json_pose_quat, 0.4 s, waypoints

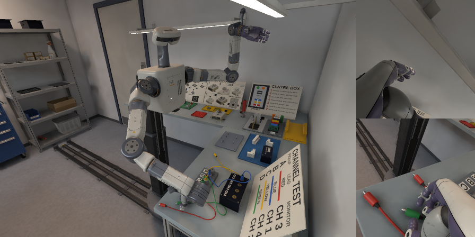R 417 -391 7, -25 -19 -95, -59 81 -1, 11, tips 17 28 107, 18 66 107, 6 44 74, -10 40 66, -21 39 60. L 509 245 722, 34 -93 -14, -92 -36 16, 96, tips 15 12 123, 21 -106 124, 4 -106 125, -13 -107 122, -28 -104 102. Base. Camera 763 -825 722, -55 72 -43, 81 58 -6
{"right": {"position": [0.417, -0.391, 0.007], "rotation": [0.148, 0.307, -0.939, 0.051], "gripper": 0.011, "thumb": [0.017, 0.028, 0.107], "index": [0.018, 0.066, 0.107], "middle": [0.006, 0.044, 0.074], "ring": [-0.010, 0.040, 0.066], "little": [-0.021, 0.039, 0.060]}, "left": {"position": [0.509, 0.245, 0.722], "rotation": [0.420, 0.652, -0.380, 0.505], "gripper": 0.096, "thumb": [0.015, 0.012, 0.123], "index": [0.021, -0.106, 0.124], "middle": [0.004, -0.106, 0.125], "ring": [-0.013, -0.107, 0.122], "little": [-0.028, -0.104, 0.102]}, "base": [0.000, 0.000, 0.000]}

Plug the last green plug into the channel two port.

{"right": {"position": [0.417, -0.391, -0.005], "rotation": [0.149, 0.307, -0.939, 0.050]}, "left": {"position": [0.509, 0.244, 0.722]}}
